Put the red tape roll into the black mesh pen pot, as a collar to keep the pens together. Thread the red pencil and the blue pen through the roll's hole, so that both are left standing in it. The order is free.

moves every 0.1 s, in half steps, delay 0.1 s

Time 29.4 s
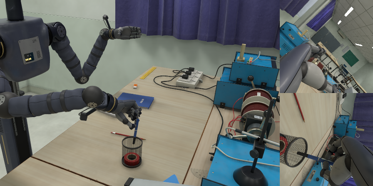C524 R503628455570568477527505596000t518535606i519555608m507544567r490541560l479540554e388604447 L489565601528493404406520471096t515512623i521394624m504394625r487393622l472396602e414644628

R498550499
R500536500
R500530500
R500526500
R500514500
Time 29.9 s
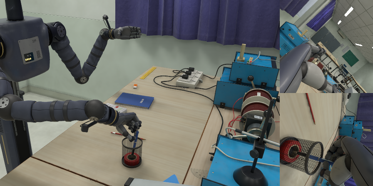C524 R503641455569569477527505596000t518535606i519555608m507544567r490541560l479540554e388608450 L489565601528493404406520471096t515512623i521394624m504394625r487393622l472396602e414644628

hold
hold
hold
Li499500500m500507500r500502500
Li497500500m500533494r500520501l501508504
R498500499 Li495500500m501556473r501552487l503537506
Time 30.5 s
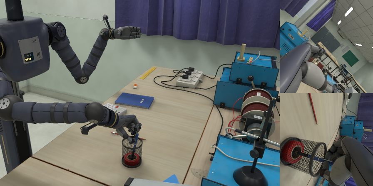C524 R503643455569569477527505596000t518535606i519555608m507544567r490541560l479540554e388608451 L489565601528493404406520471096t515512623i521394624m504398625r487395622l472396602e414644628

Li495500500m502552456r502563458l507561486
Lm502530460r502544447l507556457
Lm501509477r502516459l505528452
Lm501503491r501502485l501504470
Lm500500494r500500498l500499493
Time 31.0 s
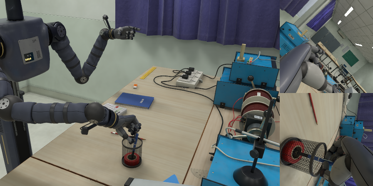C524 R503643455569569477527505596000t518535606i519555608m507544567r490541560l479540554e388609450 L489565601528493404406520471072t515512623i515395624m506456579r490460570l479462565e414644628

R500500500 Lr500500498l500500498
Lr500499497
Ri500499500
Rt500499500i500501500 Lr500500498l500500499
Rt500497500i500503500
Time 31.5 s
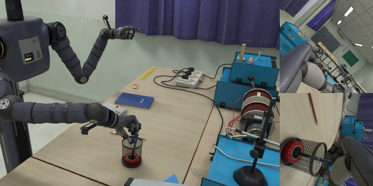C524 R503643455569569477527505596000t518535606i519555608m507544567r490541560l479540554e388609451 L489565601528493404406520471072t515512623i515395624m506456574r490460567l479461560e414644628

Rt500495500i499504500
Rt500493501i499509500m500500502r500500502l500500502
Rt500496500m500499504l500499503
Rl500499504
Rm500500504r500500502
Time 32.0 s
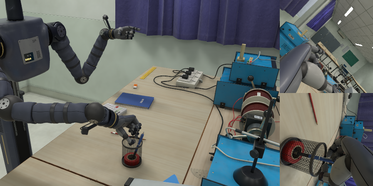C524 R503643455569569477527505596011t518528606i518564608m507544570r490541562l478540556e388609451 L489565601528493404406520471072t515512623i515395624m506456574r490460566l478461560e414644628

Rm500500503r500500502
Rr500500502l501500501
Rr500500502
R494494500502500501500l500500501 L500504494502502499500
R470476502506502502500 L503516476506506495500
R444456498512504503500m500500501 L506528458511512491500
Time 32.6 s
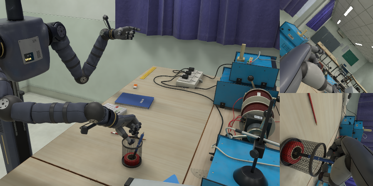C524 R502642455568569477528504596011t518528606i518565608m507543574r490541565l479539559e388609450 L489566600527494404406521473072t515512623i515395624m506456574r490460566l478461560e414644628

R427444487517506507500r500499501 L506532445517518484500
R420440481524508509500 L508532444522520482500
R419438476527510508500 L510534447522522482500
R420440474526510510500e432482455 L509534448522522482500
R421440472526510510500 L510534447522522482500
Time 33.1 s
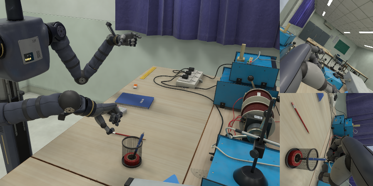C524 R481627451562577486535488593011t518528606i518565608m507543574r490540566l478539560e371608438 L491575585509508401408538495072t515512623i515395624m506456574r490460566l478461560e414644627

R419440470528510510500 L508532444522522482500t500495502i500511502
R418442467528510510500 L508532446522522482500t500488501i500517498
R420440466527510508500 L508534446524522482500t500489501i500516497
R420440466527510508500 L508534446524522482500t500489500i500512489e532486491
R421442464528510510500 L508534446522522482500t500491495i501512485
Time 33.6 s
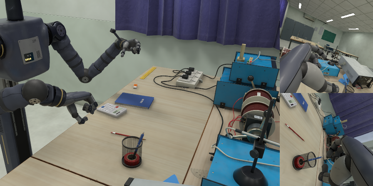C524 R459611444555583500546470584011t518528606i518565608m507543574r490540566l478539560e352603429 L492585570491530405418552524052t515501624i515412622m506456574r490460566l478461560e420642627

R421442464528510510500 L508534444522522482500t500488488i501511487
R419444464526510510500 L508534444522522482500t500488483i501510493
R421444462526508510500 L508532444522522482500t501490486i501509498
R425446463525508507500 L508532446522522482500t501489492i501505499
R434452468519508506500e439460495 L508534444522522482500t501490498i500504500
